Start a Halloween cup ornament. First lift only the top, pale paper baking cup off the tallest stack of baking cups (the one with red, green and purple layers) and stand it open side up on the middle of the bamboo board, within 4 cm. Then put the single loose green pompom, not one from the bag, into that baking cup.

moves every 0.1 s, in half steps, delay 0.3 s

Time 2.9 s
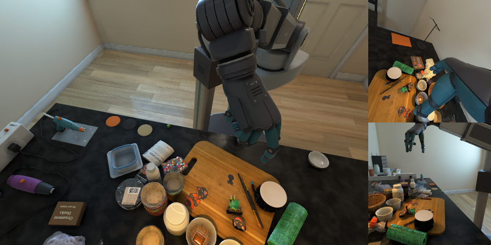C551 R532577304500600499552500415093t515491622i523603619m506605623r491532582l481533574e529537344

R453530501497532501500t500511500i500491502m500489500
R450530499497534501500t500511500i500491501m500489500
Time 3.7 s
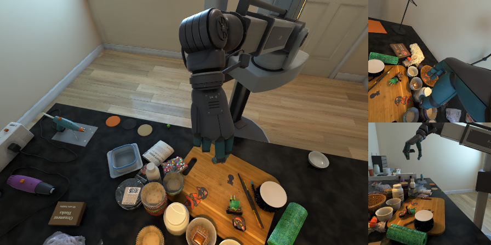C551 R515588304500600497513497401051t515514622i523581623m507579623r491531579l481532571e524547350

R447536500497536501500t500507500i500495500m500496500
R445536499496536502500t500508500
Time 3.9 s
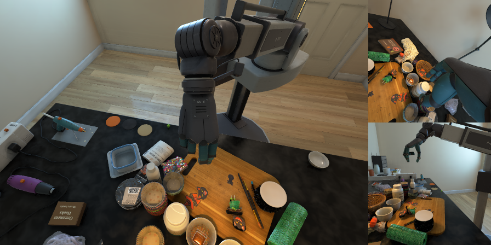C551 R509592304499600495500495400041t515517622i523574623m506572623r491531579l481532571e522550351

R443542499498536503500t500505500
R442546501499536502500i500499500
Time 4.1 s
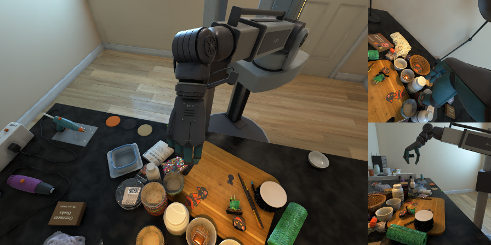C551 R503595304499600494485494401032t515521622i523568623m507568623r491531579l481532571e521554352

R447548500497528501500t500505498i500497499m500497499r500500498l501500499
R457544498499516502500t500503500i500499500m499500500r500500499l501500500
